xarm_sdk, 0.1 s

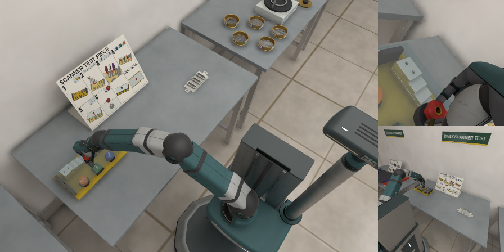R 259 -661 97, 0 0 -100, 27 -96 0, 15, tips 14 26 125, 15 69 125, 6 43 70. Base. Camera 479 13 1301, -45 -29 -85, -61 79 5
arm.set_servo_cartesian([258.6, -661.2, 97.1, 179.9, 0.0, 15.4])
arm.set_gripper_position(136)
arm.move_thumb(13.9, 25.7, 124.9)
arm.move_index(15.0, 68.7, 125.4)
arm.move_middle(6.4, 43.4, 70.5)
base.move(0.0, 0.0, 0.0)

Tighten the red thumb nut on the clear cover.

arm.set_servo_cartesian([258.5, -661.3, 97.2, 179.9, -0.1, 15.4])
arm.set_gripper_position(171)
arm.move_thumb(8.9, 23.7, 124.9)
arm.move_index(21.0, 70.7, 125.4)
